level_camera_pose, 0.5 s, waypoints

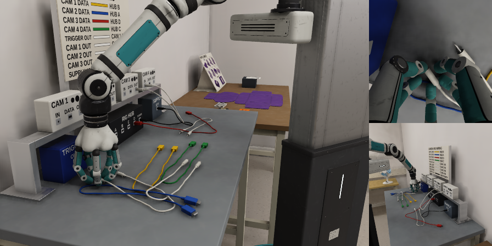R -231 384 777, -4 100 3, 73 5 -68, 28, tips 0 -22 146, 21 -6 146, 13 18 146, -13 19 146, -22 -7 146. Base. Camera 401, 0 29 96, 100 0 0
R442596444496600503573505432028t500500500i500500500m500500500r500500500l500500500 B500500500

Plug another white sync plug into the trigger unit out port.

R442597445496600504573506432028r500499500
